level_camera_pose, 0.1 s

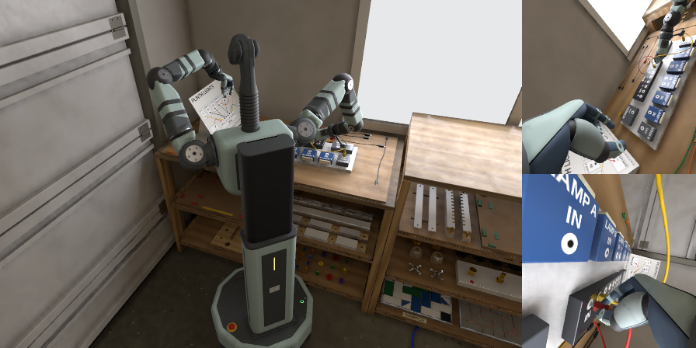R 279 912 1568, -2 69 72, -100 2 -5, 0, tips 12 30 104, 13 49 105, 5 38 53, -8 37 46. L -172 617 1502, 0 100 -1, -59 -1 -80, 13, tips 13 -21 104, 13 -57 105, 5 -37 62, -9 -34 55. Base. Camera 996, -2 58 81, 100 3 0
R570728642498569572400502495000t500500500i500500500m500500500r500500500 L457654626500600499441499420013t500500500i500500500m500500500r500500500 B500500500

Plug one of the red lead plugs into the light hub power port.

R570729642498569572400502496000t503516494i503483493 Lt500501500
